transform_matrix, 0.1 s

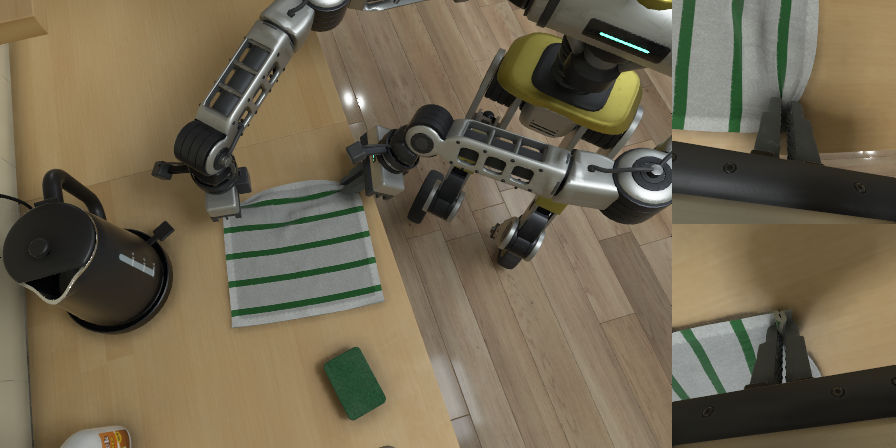R 553 -452 927, 1 0 -100, -78 -63 -1, 5. L 418 -290 930, 30 -47 -83, -84 -54 0, 8. Camera 743 -134 1706, -30 -17 -94, -48 88 0
right matrix: 0.626 -0.780 0.010 0.553 -0.780 -0.626 0.001 -0.452 0.006 -0.009 -1.000 0.927; gripper: 0.005
left matrix: 0.448 -0.841 0.302 0.418 -0.700 -0.541 -0.466 -0.290 0.556 -0.003 -0.831 0.930; gripper: 0.008

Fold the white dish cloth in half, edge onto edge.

right matrix: 0.633 -0.775 0.002 0.553 -0.775 -0.633 0.004 -0.453 -0.002 -0.004 -1.000 0.923; gripper: 0.000
left matrix: 0.452 -0.841 0.297 0.418 -0.704 -0.541 -0.460 -0.290 0.548 -0.001 -0.837 0.926; gripper: 0.006
